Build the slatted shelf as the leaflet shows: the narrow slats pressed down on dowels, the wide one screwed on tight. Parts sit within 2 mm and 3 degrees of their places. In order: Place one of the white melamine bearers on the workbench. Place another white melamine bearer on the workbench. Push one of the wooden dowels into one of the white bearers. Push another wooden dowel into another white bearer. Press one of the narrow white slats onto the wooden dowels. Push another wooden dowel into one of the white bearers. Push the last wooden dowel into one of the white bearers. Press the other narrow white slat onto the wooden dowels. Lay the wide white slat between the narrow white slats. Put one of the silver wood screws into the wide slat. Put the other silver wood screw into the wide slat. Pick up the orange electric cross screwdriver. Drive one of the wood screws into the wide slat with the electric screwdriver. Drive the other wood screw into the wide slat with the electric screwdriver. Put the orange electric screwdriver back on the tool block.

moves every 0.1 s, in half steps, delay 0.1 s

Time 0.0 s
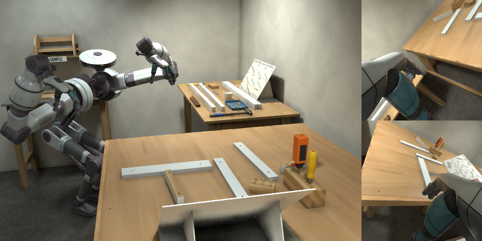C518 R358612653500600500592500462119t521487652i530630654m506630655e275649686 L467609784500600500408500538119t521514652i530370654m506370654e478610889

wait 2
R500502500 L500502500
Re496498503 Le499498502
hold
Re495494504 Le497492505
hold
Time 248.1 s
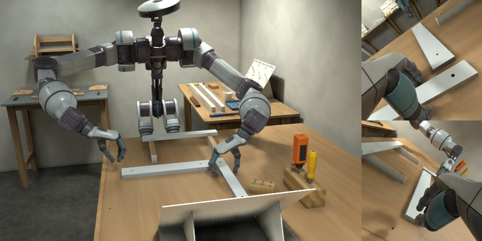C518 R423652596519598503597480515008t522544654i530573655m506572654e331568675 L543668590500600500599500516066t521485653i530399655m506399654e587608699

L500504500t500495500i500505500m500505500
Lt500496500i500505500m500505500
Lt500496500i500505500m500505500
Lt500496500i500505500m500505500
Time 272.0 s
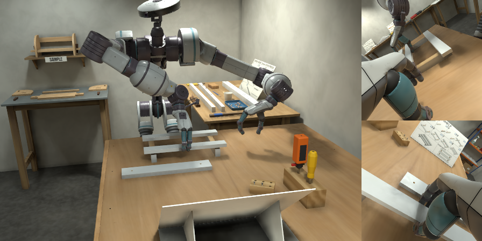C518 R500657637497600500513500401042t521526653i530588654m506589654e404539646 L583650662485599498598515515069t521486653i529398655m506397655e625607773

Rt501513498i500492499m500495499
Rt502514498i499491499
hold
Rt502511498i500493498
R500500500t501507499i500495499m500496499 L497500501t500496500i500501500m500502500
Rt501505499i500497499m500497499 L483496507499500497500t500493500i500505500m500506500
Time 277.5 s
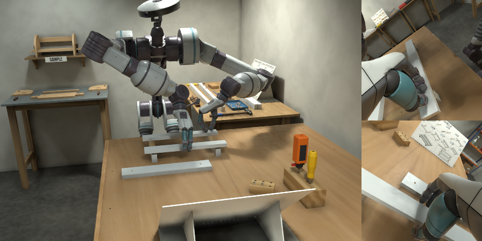C518 R501657638497600500513500401060t521518653i530598654m505598655e405539646 L532653688500600500599500516009t521457653i530428655m506428655e624611778

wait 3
R501496498 L502506501t499504501
R501492498 L502502501
R503484499 L502496501t500503501
R502478501 L500488500i500497500
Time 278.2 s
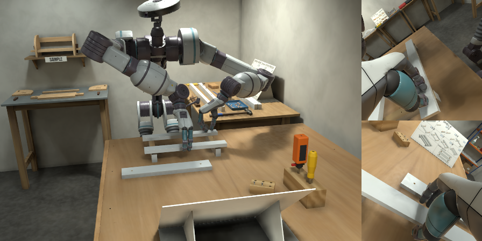C518 R501656637497600500513500401060t521518653i530598654m505598655e404538646 L532653688500600500599500516013t521460654i530425656m506428655e624610778

R500472500 L500478500t500498500i500501500
R499470502 L498476499t500496499i500503499
R499480502e498482504 L498484499i500504499
R500494500 L498494499
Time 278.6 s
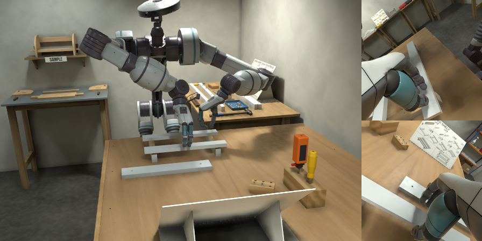C518 R501650638497600500513500401060t521518653i530598654m505598655e403535647 L532649688500600500599500516011t521458654i530426655m506428655e624609777

hold
hold
hold
hold
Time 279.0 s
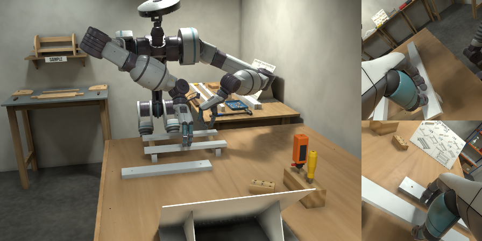C518 R501650638497600500513500401060t521518653i530598654m505598655e403534647 L532649688500600500599500516009t521457654i530428655m506428655e624609777

hold
R500502500
hold
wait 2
R498482499500498500500t501502500i500499500m500498500 L501492498
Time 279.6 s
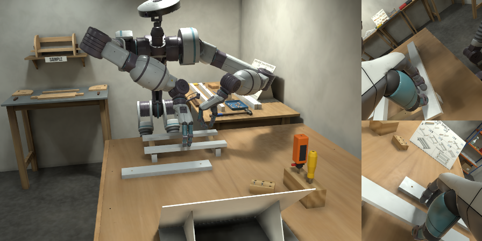C518 R501650637497600500513500401060t521518653i530598654m505598655e403534647 L532649688500600500599500516009t521457654i530428655m506428655e624609777

R496466500500494500500t501506500i500495500m500494500 L501482498
R488466498500486500500t500509500i500492500m500491500e470470509 L501476498
R479482500500478500500t500511500i500489500m500489500 L499478497
R473494499501472498500t500511500i500489500m500489500 L501480485
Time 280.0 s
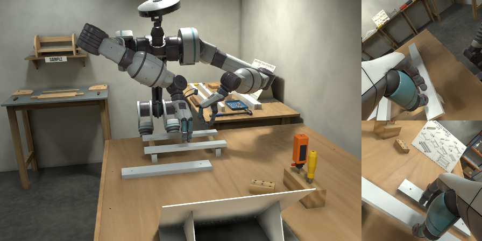C518 R500645637497600499520500402047t521524653i530592654m505591655e400530648 L532645688500600500599500516009t521457654i530428655m506428655e624608776

R469498495501468498500t500510500i500489500m500489500e437492512 L503484472
R467500494503464499500t500510500i500489500m500489500 L505492464
R467498494503462499500t500510500i500489500m500494500e424504516 L508496464
R466500496501462498500t500508500i500495500m500494499e415522516 L509500462e491518466
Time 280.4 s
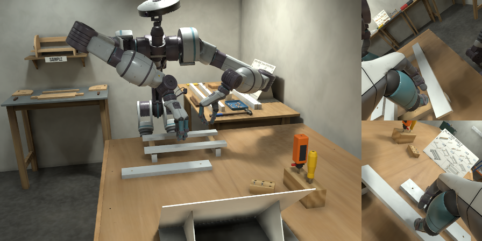C518 R494644637497600499542501409020t521537653i530578655m505577655e388528650 L533643682500600500599500516009t521457654i530428655m506428655e623610772

R467498494501464498500t500504500i500496500 L509500457
R469494490501464498500t500502499i500498499e426514520 L508498450
R468500492503464499500t501508497i500492498m501496499e426524520 L508504450
R466500491503462499500t500501500i500499500m501500500e430524522 L509502448
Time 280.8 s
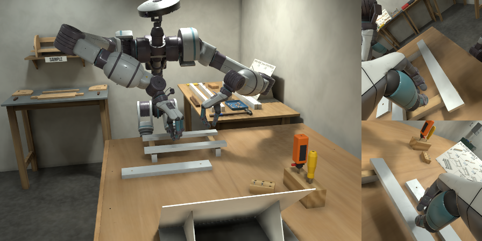C518 R487644635498600499565501424009t522543653i530572654m505573654e372531654 L535642673500600500599500516009t521457654i530428655m506428655e621614765

R467502494503462499500t500506498i500497499m500499499e439518522 L507502449
R467500494501464498500t500510497i500495498m500498499e445510523 L507496449
R466500496501464498500t499498501i500503501m500500501e452504522 L507498449
R465500497503462499500 L507500449
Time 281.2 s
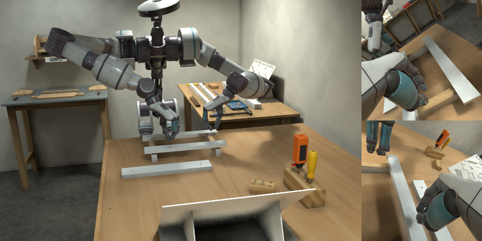C518 R480644634498600499583501444000t522551651i530567653m506571653e359534658 L536642662500600500599500516009t521457654i530428655m506428655e617617756

R467500498503462499500e470488518 L506504451e491508475
R471494496501464498500t500497501e471494516 L505502453e485512460
R469498495503466499500e472504515 L504502459e491514475
R470496493503466499500e471518512 L501502464
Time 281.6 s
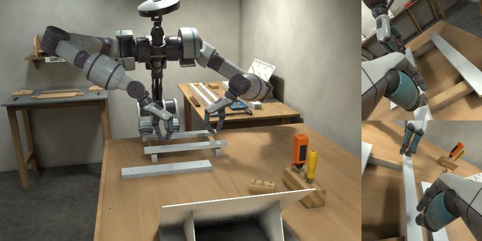C518 R473643634499600499595500468007t521544653i530572655m506572655e353533663 L537643652500600500599500516009t521457654i530428655m506428655e614619748

R471496491502466501500e463542514 L507498465e487504473
R471500496502464501500 L506508472
R469502499503464499500 L504514475
R472494497501466498500 L506510480
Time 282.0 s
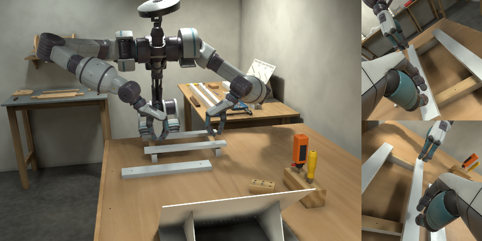C518 R467643633499600499600501493008t521544653i530572655m506572655e345540665 L538644645500600500599500516009t521457654i530428655m506428655e611621742

R474502498501468498500 L502520492
R480514499502476501500 L501520498
R488526498502482501500e502522496 L500516500
R494530499 L500512500
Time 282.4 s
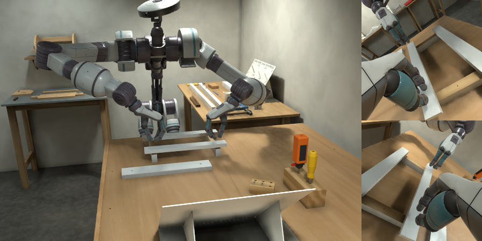C518 R462644632500600500599500513008t521544653i530572655m506572655e340549668 L539647644500600500599500516009t521457654i530428655m506428655e609622741

R500528500 L500510500
R501518503
R500506500
hold
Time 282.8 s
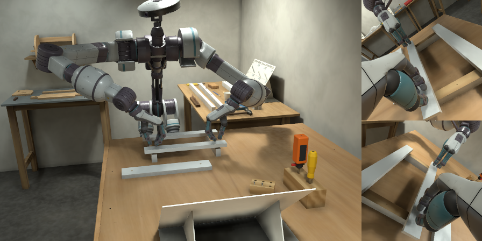C518 R462649632500600500599500515008t521544653i530572655m506572655e342552667 L539649643500600500599500516009t521457654i530428655m506428655e609622742

hold
R502508501 L502508501
R502514501 L503514499
R502516501 L503516499
R503510499 L500512500
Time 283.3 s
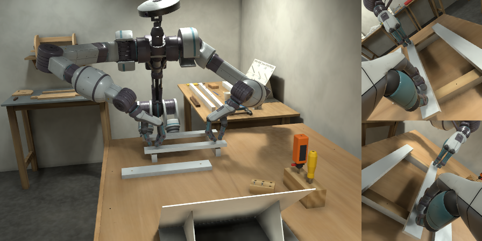C518 R462650632500600500599500515008t521544653i530572655m506572655e342553666 L539650644500600500599500516009t521457654i530428655m506428655e609622742

R501510498 L499512502
R500510500 L499510502
R499510502 L502512501
R499514502 L500516500t501499500
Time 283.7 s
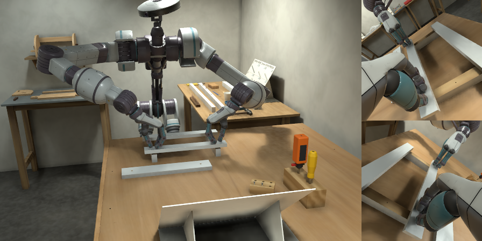C518 R462652632500600500599500515008t521544653i530572655m506572655e342554666 L539652644500600500599500516009t521457653i530428655m506428655e609623743

R497516501t501499500 L501518498
R498518499 L501518498
R500520500 L501520498
R500522500e505504496 L501524498
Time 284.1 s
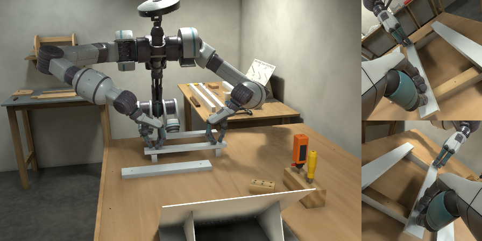C518 R462653632500600500599500515008t521544653i530572655m506572655e343554666 L539653644500600500599500516008t521456653i530428655m506428655e609623743

R498524499 L501526498t502500500
R498526499t502499501 L501528498
R496528498 L500530496
R498530499 L500532496
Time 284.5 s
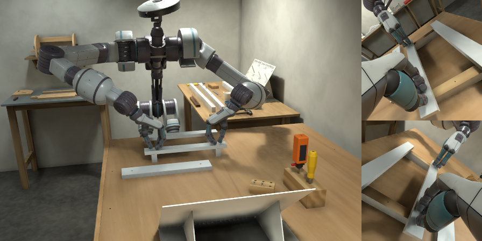C518 R462654632500600500599500515008t520544653i530572654m506572655e343554665 L539654644501600499599500516008t520457653i530428655m506428655e609624743

hold
L502532496t503499500
Rt503499500 Li499499500
hold
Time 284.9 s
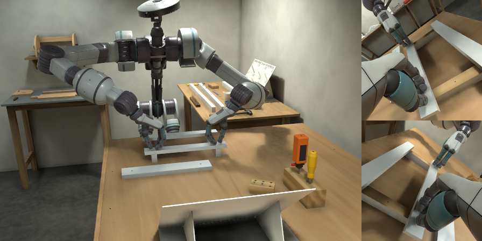C518 R462654632500600499599501515008t520544653i530572654m506572655e343554665 L539654644501600499599499516009t520457653i530428654m506428655e608624742

R496528498 L502530496t503498500
R496522498t503500501 L502524496
R496512498 L502514496t504499500i500499501
R498504499 L499506497
R498494499t504499501i501500500 L499496497
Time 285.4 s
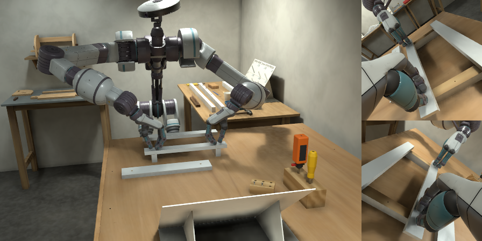C518 R462654632500600500599500515008t521544653i530572655m506572655e343554665 L539654644501600500599499516008t521456653i529428654m506428655e609624742

R499484502 L500486500
R499476502t500499500e498482504 L500476500t499500500
R501482503t498500499i499500500 L499482502t498500500
Ri499500500 Lt497500500
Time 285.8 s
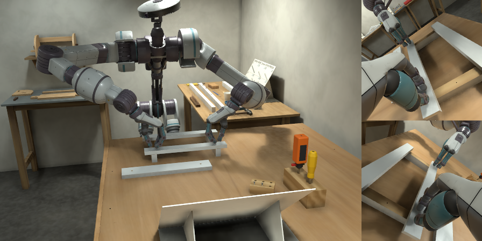C518 R462651632500600500599500515009t524543654i531572655m506572655e342553666 L539651643500600500599500516008t524456653i529427655m506428655e609623742

Rt498501500
hold
hold
hold
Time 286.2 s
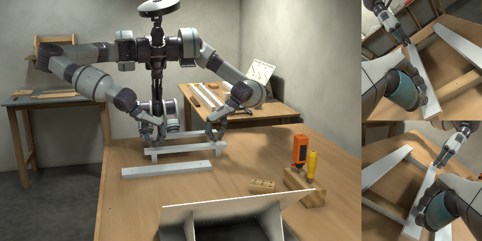C518 R462650632500600500599500515008t522544654i530572655m506572655e342552666 L539650643500600500599500516008t521456653i529427655m506428655e609623742

R499492497500504500500t500497500i500503500m500503500 L501494503
R502484492500512500500t500493500i500506500m500507500 L501488503
R502472488500518500500t500490500i500509500m500510500 L500482500
R501466485500522500500t500489500i500511500m500511500 L501480498
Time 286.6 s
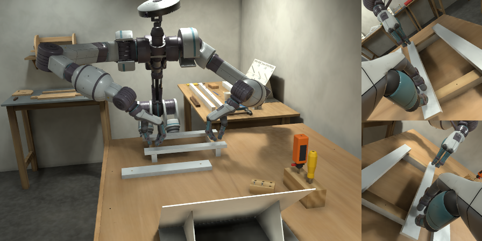C518 R462648631500600500599500511013t521541654i530575655m506575655e342550667 L539649644500600500599500516008t521456653i529427655m506428655e609622742

R503466481500528500500t500489500i500511500m500511500 L506476501
R507472479500532500500t500489500i500511500m500511500e509452500 L513478505501500503500
R512482477500534500500t500489500i500511500m500511500 L525484509e513490514
R515492476500536500500t500488500i500511500m500511500e514466494 L533490511501500503500
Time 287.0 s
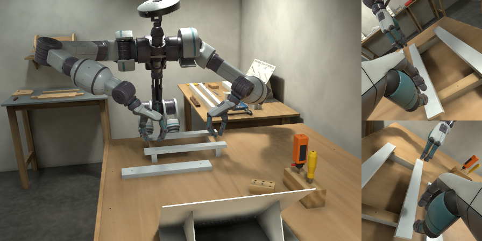C518 R463641628500600500600500492040t521528654i530588655m506589655e342543668 L540644644500600500599500516008t521456653i529427655m506428655e610621741

R514498473497536501500t500488500i500511500m500511500e510488494 L539490507498500504500
R511516479499536502500t500488500i500511500m500511500e509514491 L537506511500500504500e507502517
R514506473500536500500t500489500i500511500m500511500e506516492 L543500509500500504500e516484529
R514506473500538500500t500489500i500511500m500510500 L545504513500500504500
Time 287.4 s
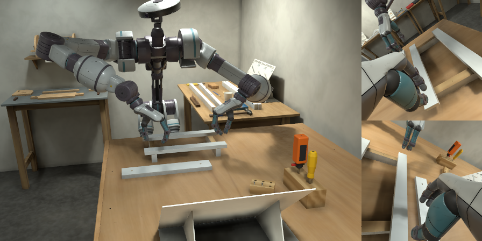C518 R466641623499600500594501467069t521513654i530602655m506603655e345539666 L547642646497600499599503516008t521456653i529427655m506428655e613619746

R515510476498538499500m500507500 L552504514500500504500
R515510476497536501500 L553504515500500504500
R515510476497536501500 L553502515500500504500
R516510474500538500500 L552504514500500504500
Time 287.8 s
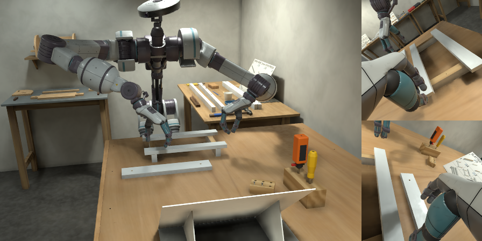C518 R469642617500600501582501443090t521503654i530613655m506613655e347542664 L557643648494600499599507516008t521456653i529427655m506428655e617616753

R515512476500538500500 L551506511500500504500
R515510476497536501500e525522484 L550506508500500504500
R517508477497536501500 L547506509500500504500
R518504475497538501500 L544506510500500504500
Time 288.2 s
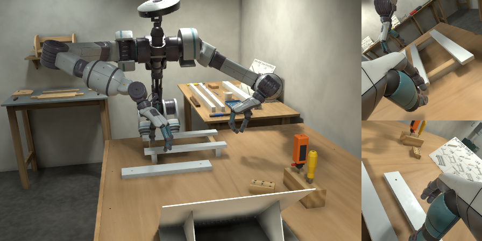C518 R472644612500600501564501423090t521502654i530613655m506613655e351548661 L568643651490599498598510516008t521456653i529427655m506428655e620613758

R517508477500538500500 L540506510
R515506476500536500500e538510479 L536504508499500502500
R514508478499536502500 L531506510499500502500
R515510476499536502500 L528508508501500503500
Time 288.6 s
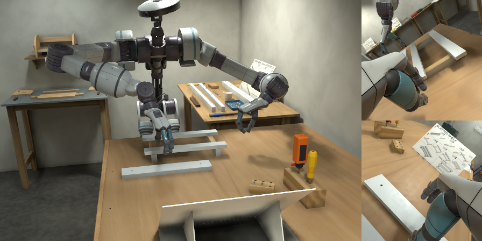C518 R476645607501600501541500409090t521502654i530613655m506613655e358551657 L576644653487599498598513516008t521456653i529427655m506428655e621612762

R516520479499532502500 L524508506501500503500
R511536483499528502500 L518512505
R506548489499518502500e532526487 L510516503499500502500
R503552495 L503516499
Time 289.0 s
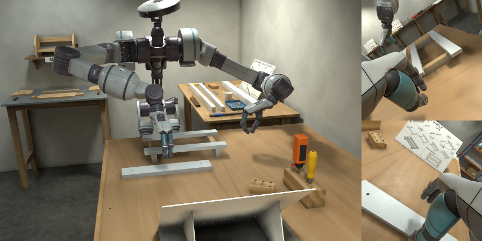C518 R479649603500600500519500402090t521502654i530613655m506613655e366555653 L581646654485599498598515516008t521456653i529427655m506428655e622611764

R503546499 L500514500
R501536503 L500512500
R499518502
hold
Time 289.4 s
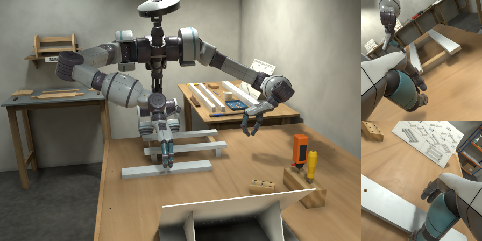C518 R479658602500600500516500401090t521502654i530613655m506613655e369560652 L582649654485599498598515516008t521456653i529427655m506428655e622612765

hold
R500500500
R500502500
R500512500
R500522500e506508497
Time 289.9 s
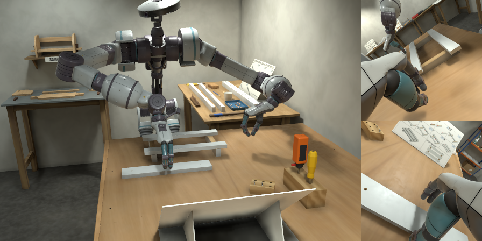C518 R479659602500600500516500401090t521502654i530613655m506613655e369561652 L582649654485599498598515516008t521456653i529427655m506428655e621612765

R500528500
R498530499
R498524499
R499524502
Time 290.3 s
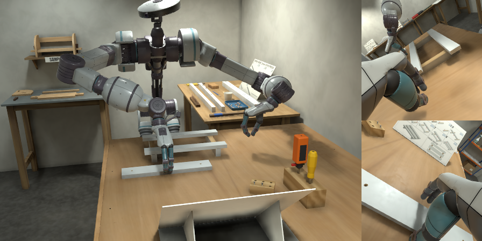C518 R479664602500600500516500401090t521502654i530613655m506613655e370564651 L582649654485599498598515516008t521456653i529427655m506428655e622613765

R501518503
R502512501
R502506501
hold
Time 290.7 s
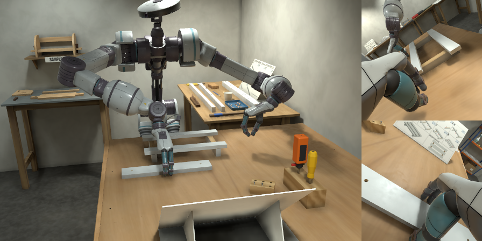C518 R479668602500600500516500401090t521502654i530613655m506613655e371566651 L582649654485599498598515516008t521456653i529427655m506428655e622613765

hold
Rt500499500i500498500m500498500
Rt500502500i500495500m500495500
Rt500506500i500492500m500491500
Rt500509500i500490500m500490500
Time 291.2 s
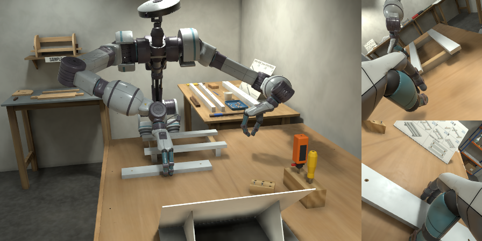C518 R479668602500600500516500401087t521503654i530610655m506611655e371567651 L582649654485599498598515516008t521456653i529427655m506428655e622613765

Rt500509500i500495500m500495500
Rt500509500i500495500m500495500
Rt500501500m500498500
Rt501512499i500488499m500494499
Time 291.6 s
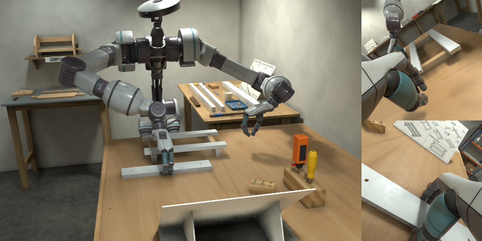C518 R479668602500600500516500401069t521514654i530602655m506603655e371567651 L582649654485599498598515516008t521456653i529427655m506428655e622613765

Rt502528496i500479497m500489498
Rt503536493i500476496m500488497
Rt502529495i500481497m500491498
Rt502527496i499480497m500488498
Rt501519498i499484499m500490499
Rt500513498i500488499m500492499
Rt500509499i500491499m500494499
R500498500t500506500i500495500m500497500
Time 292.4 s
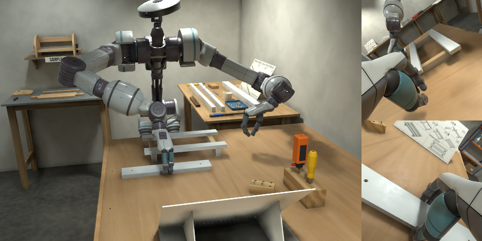C518 R479668602500600500516500401065t521514653i530599655m506599654e371567651 L582649654485599498598515516008t521456653i529427655m506428655e622613765

R500488500t500505500i500496500e500486500
R500472500t500504500i500497500m500498500
R500452500t500505500
R499438502t500506500i500496500e490464502
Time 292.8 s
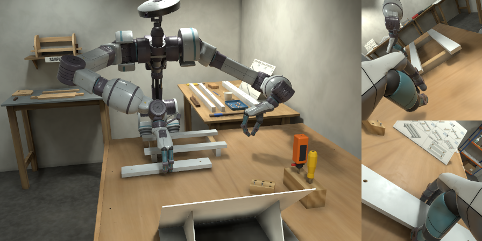C518 R479663602500600500516500401067t521512653i530598655m506599655e370564651 L582649654485599498598515516008t521456653i529427655m506428655e622612765

R497424505t500508500
R496424512i500495499m500497499e486454506
R497450510
R498478504
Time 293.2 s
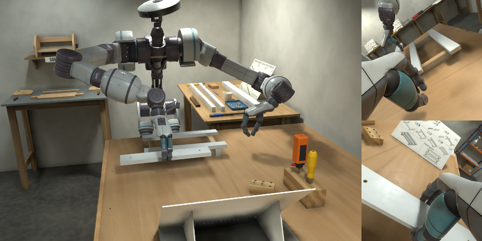C518 R478650604500600500516500401066t521512653i530598655m506599655e367557652 L582649654485599497598515516008t521456653i529427655m506428655e622612765

Rt501509500
Rt501511500i500495500
R501498498i500494500
hold
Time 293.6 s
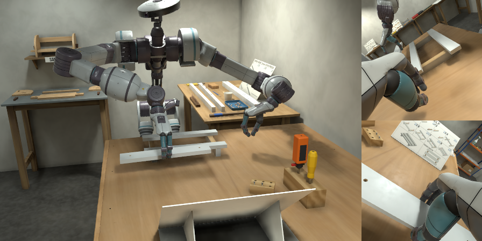C518 R478650604500600500516500401066t521513654i530599655m506599655e367555653 L582649654485599498598515516008t521456653i529427655m506428655e622612765

R502492508t500510499
R508484520
R516480533
R521482550t500509499e514490496
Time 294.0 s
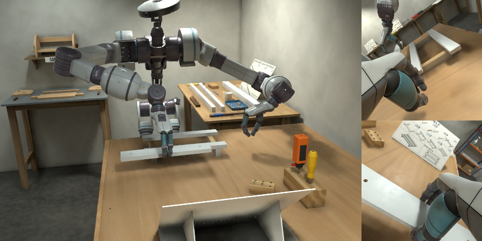C518 R479648606500600500516500401066t521513653i530599655m506599655e367555653 L582649654485599498598515516008t521456653i529427655m506428655e622612765

R524488565t500507500i500494500
R528492576501500503500i500495500e525494491
R530496584t500506500
R532498589501502503500e538500488
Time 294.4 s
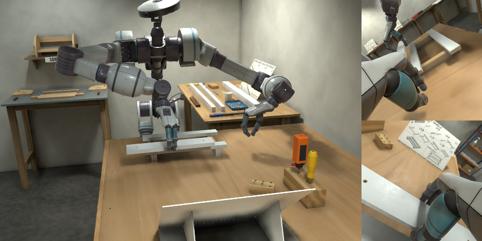C518 R485646620500600500516500401066t521512653i530598655m506599655e370554651 L582649654485599498598515516008t521456653i529427655m506428655e622612765

R532498594t500507500
R535496596501500503500t500508500e551500484
R533498597
R532494598501500503500t500509500e560504484
